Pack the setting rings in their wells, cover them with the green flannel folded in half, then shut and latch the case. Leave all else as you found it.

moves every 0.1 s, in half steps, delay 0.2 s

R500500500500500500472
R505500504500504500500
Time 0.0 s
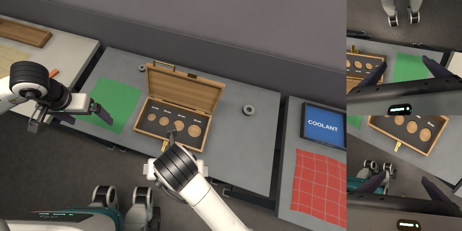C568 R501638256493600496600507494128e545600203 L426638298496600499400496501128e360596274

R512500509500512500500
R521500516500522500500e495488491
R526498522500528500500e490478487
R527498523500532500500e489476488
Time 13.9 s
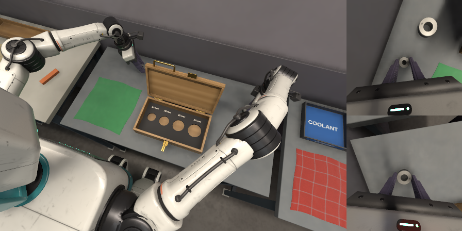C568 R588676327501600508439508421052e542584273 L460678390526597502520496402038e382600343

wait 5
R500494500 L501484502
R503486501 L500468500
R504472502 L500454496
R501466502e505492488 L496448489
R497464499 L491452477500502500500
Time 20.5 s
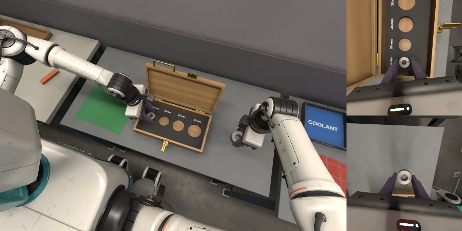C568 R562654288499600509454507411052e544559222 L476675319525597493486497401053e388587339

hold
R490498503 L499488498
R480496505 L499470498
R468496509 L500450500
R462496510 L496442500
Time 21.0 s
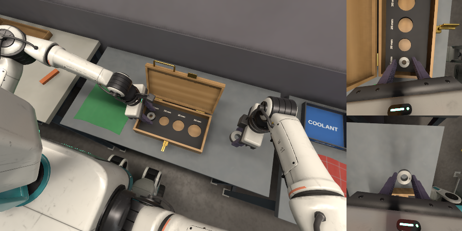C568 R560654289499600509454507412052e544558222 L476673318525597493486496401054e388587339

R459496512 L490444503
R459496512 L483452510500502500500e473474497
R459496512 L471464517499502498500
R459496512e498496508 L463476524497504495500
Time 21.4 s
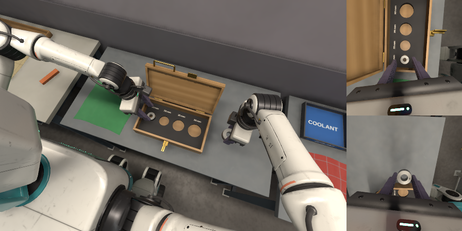C568 R552654291499600508454507412052e542556224 L474661319525597493486497401054e385581338

R459496512e505504504 L454486529497504495500
R459498510 L451494531499504494500
R459496510e502504508 L446496531499504494500
R459494512e508508509 L443494533497504495500
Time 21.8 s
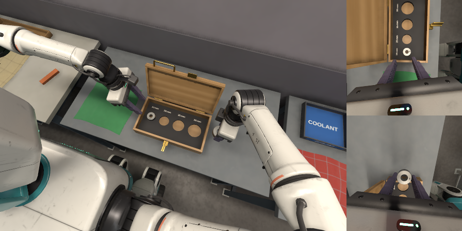C568 R543654294499600509454507412052e541555226 L465656325528596491483496401054e374580340

R460498514 L449494536497504495500
R461500513 L460496539499504494500
R461498513e499502519 L473500541500504496500
R461498516e506510518 L488500546500504496500
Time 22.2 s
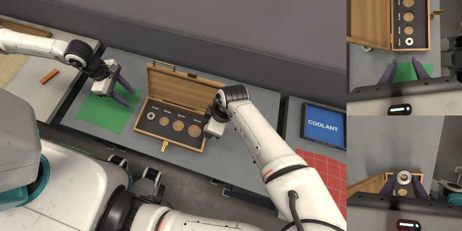C568 R534653296499600508454507412052e542555228 L454655332533594489480495402054e357583340

R462500515 L503502554498504497500
R461502513e501504522 L513504559497502495500
R460502514e507512524 L517506562499502494500
R461502516e508514526 L520506562500502493500
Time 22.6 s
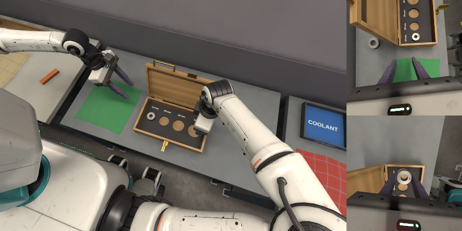C568 R526653300499600508454507412052e541555233 L453655343536592486477495403054e352587340

R462502518e506514527 L520506562500502496500
R463502517e506514527 L518506563500502496500
R463502517e504514528 L517506562499504494500
R462500515e503514529 L519506561500502493500
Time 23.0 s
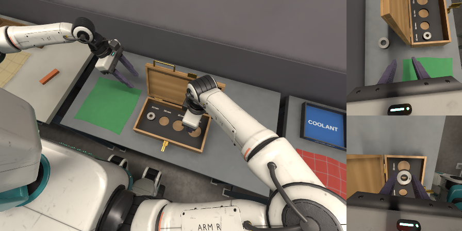C568 R517654303500600508454507411052e542557239 L457656357539591485475495403054e356592342

R465504516e503516529 L522504559500502493500
R470508513e504518528 L526506552500502496500
R475514510e508520526 L533508541500502496500
R479520508 L542508529
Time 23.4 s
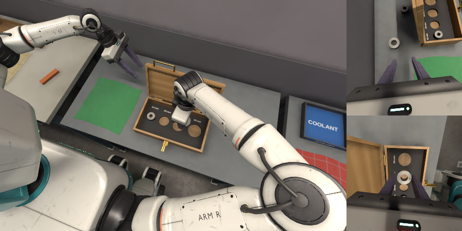C568 R509655307500600508454507411052e543560245 L461657370543588483472495404054e363596344

R484526505 L549510513
R489530504 L556510500
R494534501 L561512495
R500536500 L559514491
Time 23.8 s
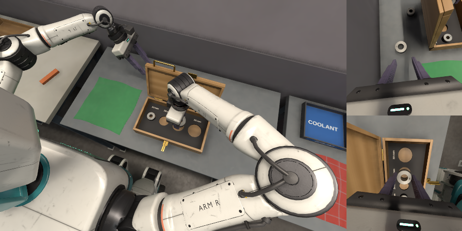C568 R505661308499600508454507411052e543563251 L471659375544588482471495404054e375599344

R500528500 L548512491
R500520500 L532506495
L516502500
R500502500
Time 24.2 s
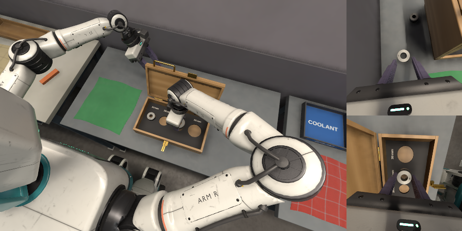C568 R505668308499600509454507411052e543565255 L482662373544588482471495404054e387601342

L500500500
hold
hold
hold
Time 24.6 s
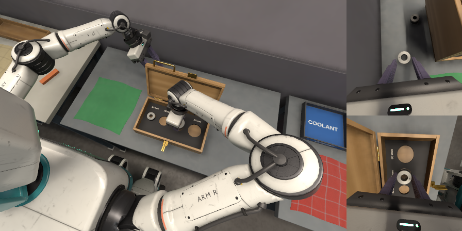C568 R505669308499600509454507412052e543565256 L484662373544588482471495404054e389601341

R499500498
R497504499
R497506499
R500506500
R500506500
R500506500
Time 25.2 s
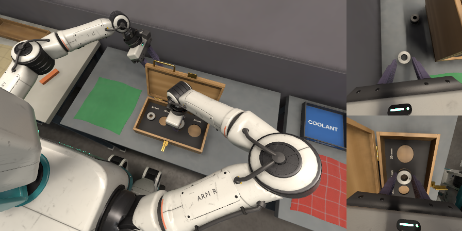C568 R504670308499600509454507411052e543565256 L484662373545588482471495404054e389601341

R500506500e502508503
R500506500
R500506500
R500506500
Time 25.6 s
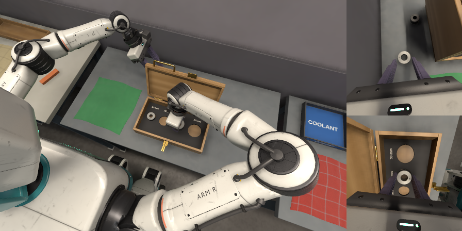C568 R504672308499600509454507411052e543566257 L484662373545588483471495404054e389601341

R500506500
R500506500
R500504500
R500498500
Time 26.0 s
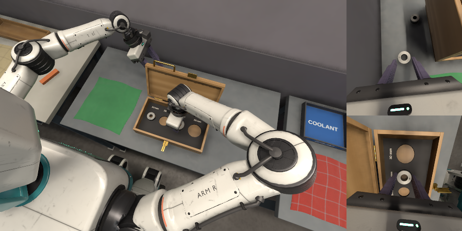C568 R504673308499600508454507411052e543567258 L484662373545588483471495404054e389601341

hold
hold
hold
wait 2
L500500500500500500526
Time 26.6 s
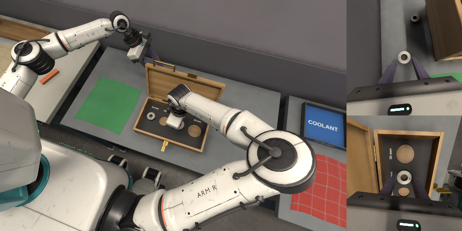C568 R505673308499600509454507411052e543567258 L484662373545588482471495404054e389602341

R499498498 L502504499
R499500498 L506510499
L508516498500502500500
L510520497
L510522497
L508522498502502499500
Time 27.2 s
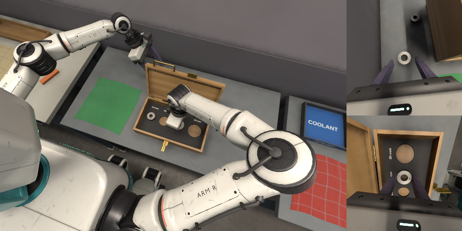C568 R504673308499600509454507411052e543567258 L485664373544588482471495404081e390603341

L508522498
R500502500 L508524498
L510522497
R499504498 L511520498
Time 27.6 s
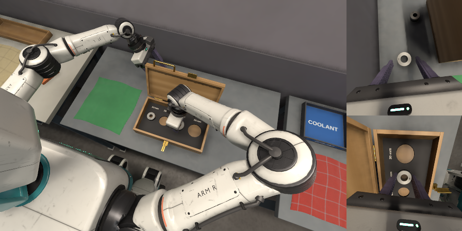C568 R504673308499600508454507411052e543567258 L487669372545588482469496405080e392605340

L511520498
L510520497
R499506498 L508516498
L504512500
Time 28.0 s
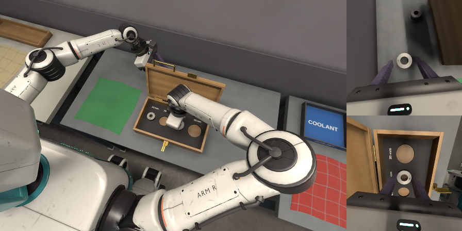C568 R504673308499600509454507411052e543567258 L489674372545588482469496405080e395608339

R500506500
hold
L500500500
hold
